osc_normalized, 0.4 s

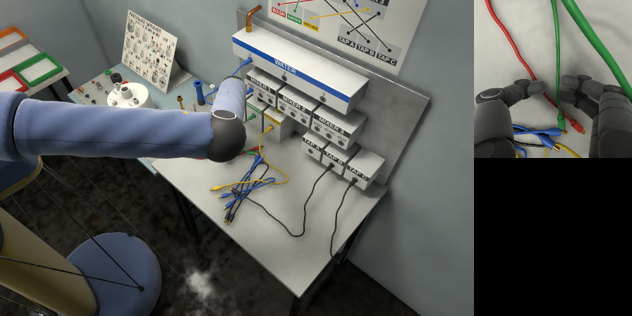R 766 -220 808, -2 3 -100, 92 39 0, 22, tips 0 -24 159, 15 21 160, -15 21 160. Base. Camera 255 -969 1961, 35 49 -80, 76 -64 -6

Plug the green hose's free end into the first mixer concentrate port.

[0.002, -0.005, 0.016, 0.000, 0.000, 0.000, 0.71, 0.000, 0.010, -0.007, 0.000, 0.007, -0.001, 0.000, 0.000, 0.000, 0.000, 0.000, 0.000]
